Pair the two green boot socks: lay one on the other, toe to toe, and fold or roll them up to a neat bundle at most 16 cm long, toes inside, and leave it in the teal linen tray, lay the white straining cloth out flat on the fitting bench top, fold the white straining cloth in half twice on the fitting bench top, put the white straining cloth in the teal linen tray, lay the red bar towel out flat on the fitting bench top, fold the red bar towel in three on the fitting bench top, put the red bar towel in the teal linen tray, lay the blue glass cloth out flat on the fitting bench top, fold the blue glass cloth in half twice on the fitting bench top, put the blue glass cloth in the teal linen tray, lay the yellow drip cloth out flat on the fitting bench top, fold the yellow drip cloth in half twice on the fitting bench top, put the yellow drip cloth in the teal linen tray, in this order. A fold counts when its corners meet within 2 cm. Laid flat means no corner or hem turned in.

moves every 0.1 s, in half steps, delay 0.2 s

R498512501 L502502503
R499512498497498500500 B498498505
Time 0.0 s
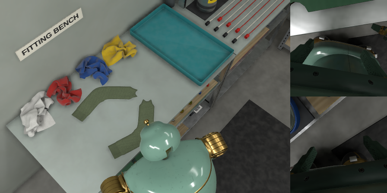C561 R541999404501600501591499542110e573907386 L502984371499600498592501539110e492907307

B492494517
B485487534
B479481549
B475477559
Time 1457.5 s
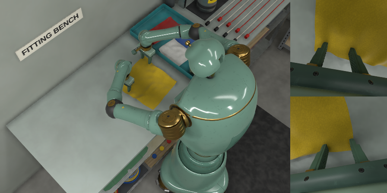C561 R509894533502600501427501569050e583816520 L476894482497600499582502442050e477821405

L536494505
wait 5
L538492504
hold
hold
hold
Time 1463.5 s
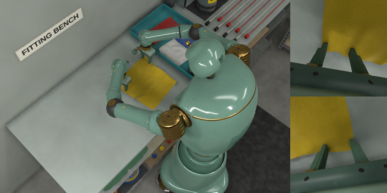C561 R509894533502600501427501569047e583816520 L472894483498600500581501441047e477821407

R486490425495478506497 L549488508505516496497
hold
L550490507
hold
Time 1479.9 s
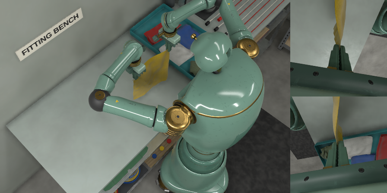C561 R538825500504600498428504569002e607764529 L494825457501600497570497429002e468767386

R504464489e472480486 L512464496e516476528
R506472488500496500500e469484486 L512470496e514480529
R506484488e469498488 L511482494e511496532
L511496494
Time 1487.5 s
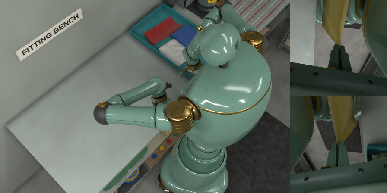C561 R581851460532590470435544562002e612781527 L535851414530590469563457435002e471783379

R490516507 L488516511
R479524516 L477524520501500502500
R472530523501498502500 L470530527502500503500
R467532530502498503500 L466534531501500504500
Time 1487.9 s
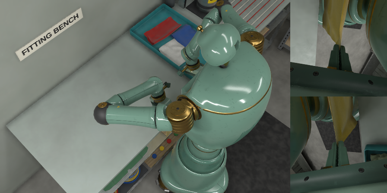C561 R579853461532590470435544562002e612782527 L533853416530590469563457435002e471783379

R464534535504500502500 L464534535501500504500
R462536536505500504500 L462532536502500503500
R461536534505500504500 L460532537504500505500
R459534536505500504500 L459534538505500506500
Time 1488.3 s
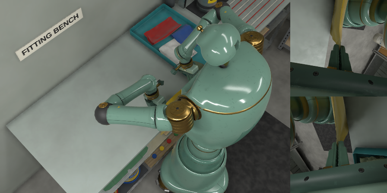C561 R571859469531590471434543562002e611784526 L525860424528591470564459435002e472785380

R460532540506500505500 L460534537505500506500
R460528543506500505500 L459532538505500506500
R461528542506500505500 L459528538503502508500
R462526539506498505500 L460526537505502506500
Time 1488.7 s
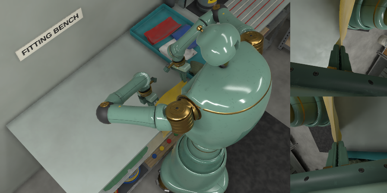C561 R561866477528592474433539563002e608786524 L516866433526593473565462434002e473787382

R462526536508498507500 L464526539506502505500
R461524534509498508500 L466528541508502507500
R459526536509498508500 L467526542509502508500
R458524534507498510500 L470522543510504510500
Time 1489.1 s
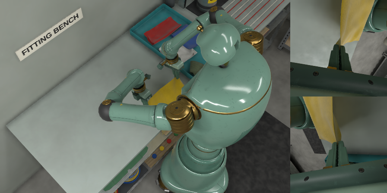C561 R552871486525594477431534564002e605788523 L506872442523594476566467432002e475789386

R458520531507496510500 L471520542510504510500
R458518527508494511500 L473518540510506507500
R457518522508494511500 L477518542512508506500
R458516517506492511500 L485516544512508506500
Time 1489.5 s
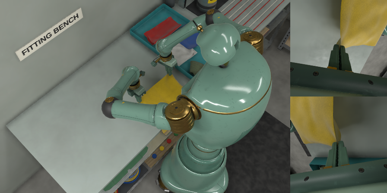C561 R542877496520596482429526566002e601791520 L497877452516597481567475430002e477792391

R457512512504490512500 L492516546512508506500
R458510507505490514500 L497514550514512505500
R456512498505488514500 L504512552514514505500
R458510487502486513500 L517506550515516504500
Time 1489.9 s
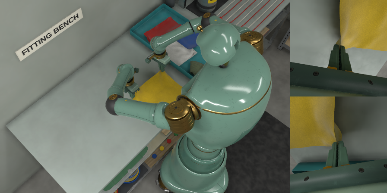C561 R531881506513598488427518567002e596793517 L487883462511599487568483429002e481795396

R458504474501484512500 L530500547514516502500
R463498460500484513500 L541492542513516500500
R470492447498482511500 L554484535512518499500
R482486436 L566480525
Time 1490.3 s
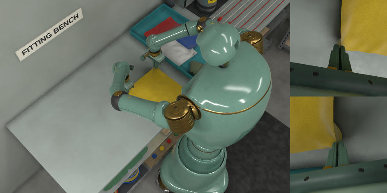C561 R523886514508599494427510568002e590796512 L478887471506600493570491429002e486798403

R487482427
hold
hold
L586478518
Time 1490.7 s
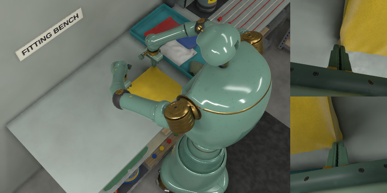C561 R521887517506600496427507568002e588797511 L475887472503600494570493429002e487798405

hold
R490480417
R490478417
hold
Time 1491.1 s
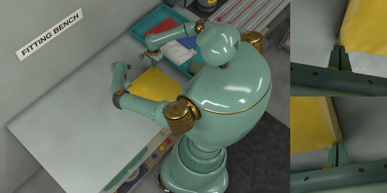C561 R521887517506600496427507568002e588797511 L474888472503600494570494429002e487798405

hold
R490480417
hold
R489482418 L590478520510520493500
R487486420494480509500 L587478522512520493500
R485490424497482512500 L581482521515520496500
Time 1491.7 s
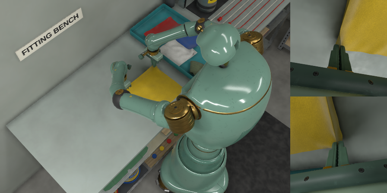C561 R521886517506600496427507568002e588797511 L474888472503600494570494429002e487798405

R486496428498484514500e456516455 L577486519514518499500e536508541
R489500428498484514500 L578490517514516499500
R493500425498486511500 L578492511512514499500
R501500422 L581498501509514496500
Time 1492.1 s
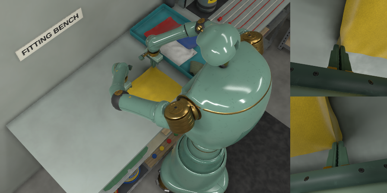C561 R519889518501600499427501569002e589797511 L474888473499600499570500428002e486798403

R503498420 L580498503
R501496419 L578496504504514492500
R501492422 L576492505
R501488424 L576488505
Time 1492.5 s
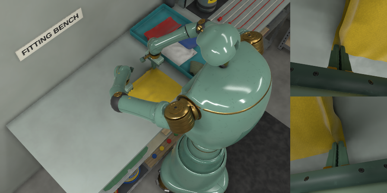C561 R520892517499600502428498569002e590798511 L476891472497600502570504429002e485798401

hold
R496486428 L572484509
hold
hold
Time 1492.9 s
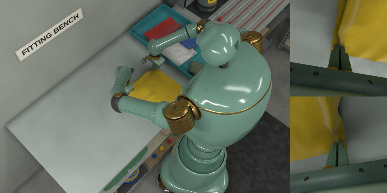C561 R521893516499600502427498569002e591799511 L476892472497600502570503429002e486799401

hold
hold
L570482510
hold
L570482510
L570482510
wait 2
R495484426490486503500 L573484510503514490500
R493486425488486501500 L576486511502516489500
hold
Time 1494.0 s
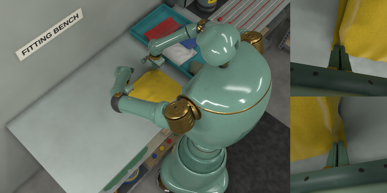C561 R521893516499600501427498569002e591799511 L476892472497600501570503429002e486799401

R493486425 L576484511
R493486425 L577484512
R493486425 L577486512
R493488425491484504500
